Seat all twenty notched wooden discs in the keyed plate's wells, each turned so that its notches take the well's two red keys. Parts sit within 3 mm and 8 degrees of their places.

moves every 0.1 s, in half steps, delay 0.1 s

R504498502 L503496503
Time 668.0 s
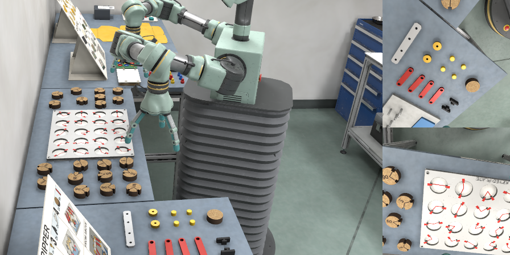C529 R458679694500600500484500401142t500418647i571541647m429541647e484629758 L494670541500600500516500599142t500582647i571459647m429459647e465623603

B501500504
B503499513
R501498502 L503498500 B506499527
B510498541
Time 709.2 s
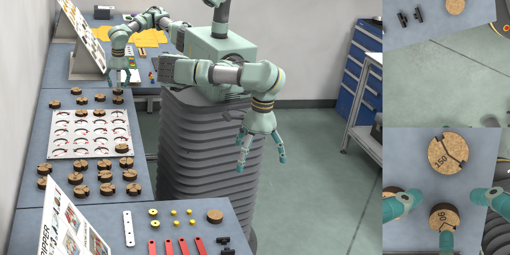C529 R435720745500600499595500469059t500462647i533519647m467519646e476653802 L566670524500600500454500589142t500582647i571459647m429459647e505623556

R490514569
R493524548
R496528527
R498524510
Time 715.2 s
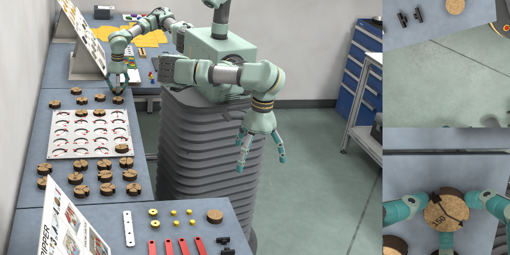C529 R433730754500600500595500469045t500470646i527515646m473515646e480653804 L565670524500600500454500589142t500582647i571459647m429459647e505623557

hold
hold
hold
hold
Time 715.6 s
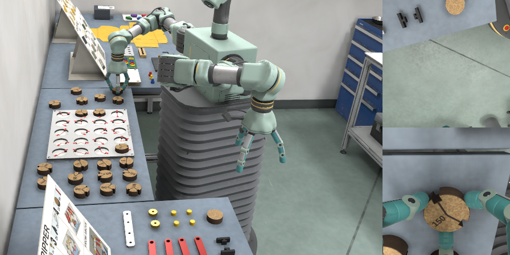C529 R433730754500600500595500469045t500470646i527515646m473515646e480653804 L565670524500600500454500589142t500582647i571459647m429459647e505623557

hold
hold
hold
hold
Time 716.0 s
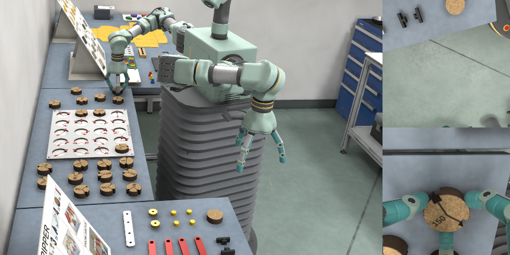C529 R433730754500600500595500469045t500470646i527515646m473515646e480653804 L565670524500600500454500589142t500582647i571459647m429459647e505623557

hold
hold
R503486500
R504474499
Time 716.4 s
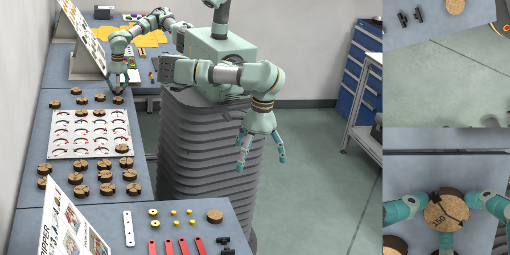C529 R433730754500600500595500469045t500470646i527515646m473515646e480653804 L565670524500600500454500589142t500582647i571459647m429459647e505623557

R505458490500498500500
R507448478500494500500
R510454450500484500500
R515464422500476500500
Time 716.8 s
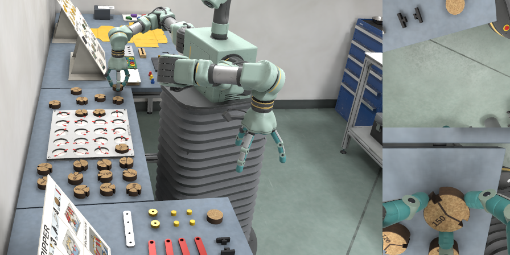C529 R434723751500600500596500472045t500470646i527515646m473515646e480652804 L566670524500600500454500589142t500582647i571459647m429459647e505623557

R518478398500468500500
R521486385500466500500
R521490380500464500500e397494441
R523492378500464500500
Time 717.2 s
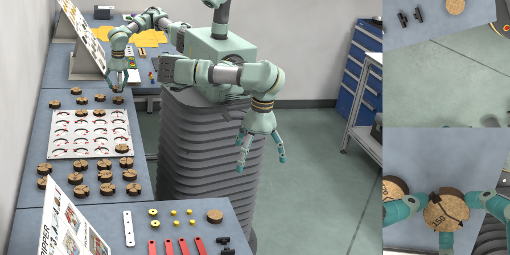C529 R436720734500600500599500490044t500470646i527515646m473515646e466652797 L565670524500600500454500589142t500582647i571459647m429459647e505623557

R526492376500462500500e386486416 Le498498501
R524494374499462498500
R524496374500462500500
R523496376500464500500
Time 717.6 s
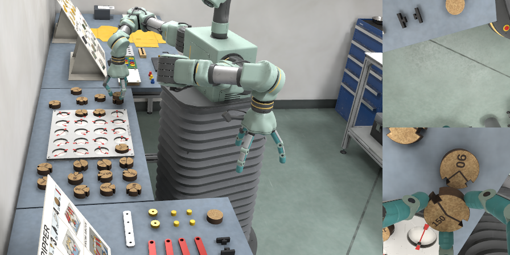C529 R440720713500600500599500511044t500470646i527515646m473515646e448650782 L565670524500600500454500589142t500582647i571459647m429459647e505623557

R526498376500464500500
R524500377499464498500
R524500380499464498500
R522502384497466500500e437498367
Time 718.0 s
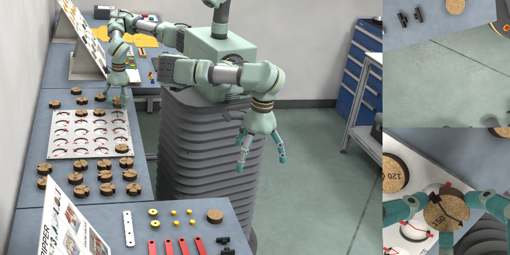C529 R444720693500600501595500531044t500470646i527515646m473515646e433650761 L565670524500600500454500589142t500582647i571459647m429459647e505623557

R520504397497470500500
R515510413498474501500
R512518440500480500500
R509526464
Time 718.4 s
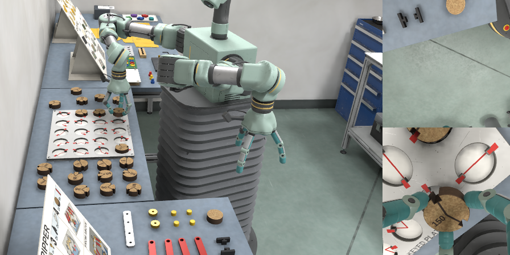C529 R446721677500600500589500546044t500470646i527515646m473515646e426650743 L566670524500600500454500589142t500582647i571459647m429459647e506623557

R504526483
R502522496498498501500
hold
hold
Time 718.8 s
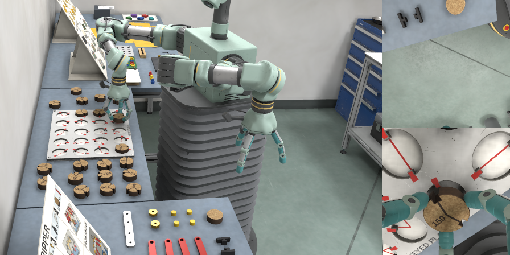C529 R447726675500600500588500548044t500470646i527515646m473515646e425653740 L566670524500600500454500589142t500582647i571459647m429459647e506623557

R501500502
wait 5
R501498504
hold
hold
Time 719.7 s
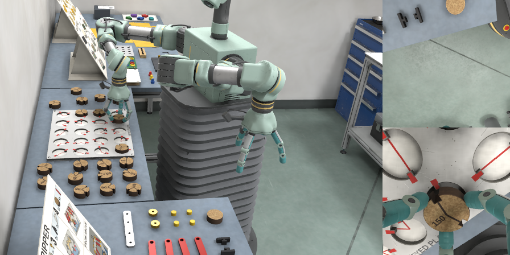C529 R447726675500600500587500548044t500470646i527515646m473515646e425653740 L566670524500600500454500589142t500582647i571459647m429459647e506623557

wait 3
R498498501
R497500500
hold
R498504501
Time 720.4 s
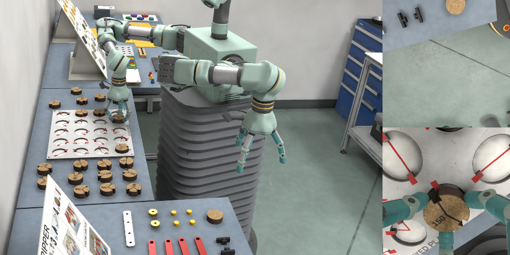C529 R446726675500600500587500548044t500470646i527515646m473515646e425653740 L566670524500600500454500589142t500582647i571459647m429459647e506623557

R500504503
R500506503
R503506503
R503506503
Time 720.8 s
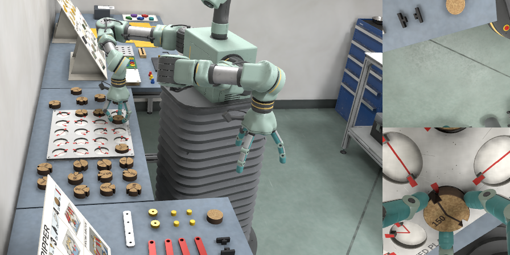C529 R446727675500600500587500548044t500470646i527515646m473515646e425654741 L566670524500600500454500589142t500582647i571459647m429459647e506623557

R503506503
R501506504
hold
hold
